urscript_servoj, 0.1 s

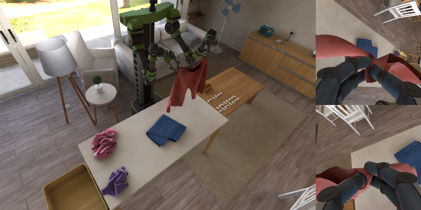R joints 12 43 130 63 -104 136, 595 -207 1353, 67 25 -70, -10 -91 -41, 0, tips 0 -3 145, 12 3 146, -12 6 147. L joints 16 41 122 78 -92 149, 593 132 1354, 46 -54 -70, 16 -73 67, 0, tips 0 7 146, 12 -5 146, -12 -5 148. Torso joints 657. Base. Camera 1320 -1034 2140, -49 45 -75, 62 78 5
servoj([0.2090, 0.7515, 2.2716, 1.1047, -1.8105, 2.3710]) # right
rq_move(255) # right
set_thumb([0.000, -0.003, 0.145]) # right
set_index([0.012, 0.003, 0.146]) # right
set_middle([-0.012, 0.006, 0.147]) # right
servoj([0.2788, 0.7110, 2.1339, 1.3556, -1.5985, 2.6046]) # left
rq_move(255) # left
set_thumb([0.000, 0.007, 0.146]) # left
set_index([0.012, -0.005, 0.146]) # left
set_middle([-0.012, -0.005, 0.148]) # left
set_torso([0.657])
set_base([0.000, 0.000, 0.0000])

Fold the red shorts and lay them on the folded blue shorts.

servoj([0.2224, 0.7422, 2.2829, 1.1346, -1.8016, 2.3797]) # right
set_thumb([0.000, 0.030, 0.122]) # right
set_index([0.012, -0.022, 0.131]) # right
set_middle([-0.012, -0.021, 0.131]) # right
servoj([0.2910, 0.6964, 2.1485, 1.3829, -1.5905, 2.5978]) # left
set_thumb([0.000, -0.026, 0.123]) # left
set_index([0.012, 0.021, 0.131]) # left
set_middle([-0.012, 0.024, 0.131]) # left
set_base([0.000, 0.000, -0.0003])
